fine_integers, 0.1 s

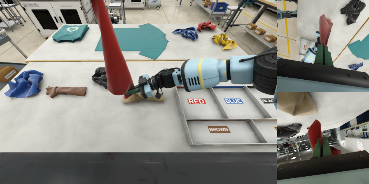R 498 51 928, -6 91 -41, -100 -7 0, 3. L 486 99 1333, 2 -20 -98, 99 11 0, 2. Base. Head 0 52. Camera 162 -1 1360, 62 0 -79, 0 -100 0
49764,5132,92833,-15718,14669,10221,296,48614,9933,133301,19899,22231,-2017,205,0,0,0,0,9080

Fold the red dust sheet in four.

49730,5181,92831,-15745,14651,10224,549,48574,10002,133315,19901,22212,-2029,0,-853,2556,19,-9,9071
